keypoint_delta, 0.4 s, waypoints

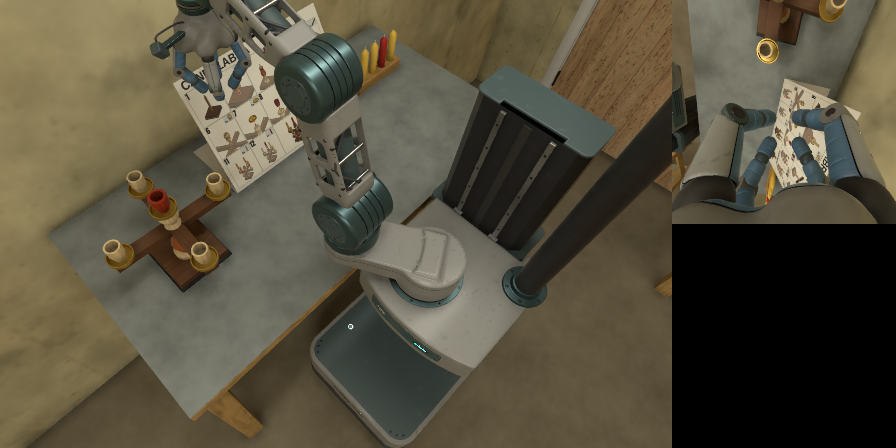R -222 597 677, 0 100 0, -22 0 98, 37, tips 0 -27 158, 28 0 157, 0 29 157, -28 0 157. Base. Camera 938, 1 86 52, 100 -1 0

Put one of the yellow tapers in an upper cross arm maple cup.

R595516610493501505509501499t500501500i499500500m500498500r501500500 B500500500
